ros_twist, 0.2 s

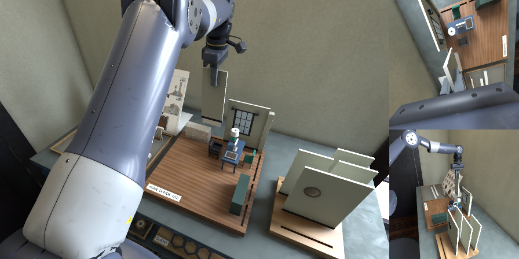R 698 20 322, 2 0 -100, -100 3 -2, 5. Base. Camera 62 -156 660, 71 28 -65, 37 -93 1

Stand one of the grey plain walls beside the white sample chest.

twist: {linear: {x: 0.132, y: -0.003, z: -0.089}, angular: {x: 0.00, y: 0.00, z: 0.00}}
gripper: {position: 0.000}
cmd_vel: {linear: {x: 0.000, y: 0.000}, angular: {z: 0.00}}
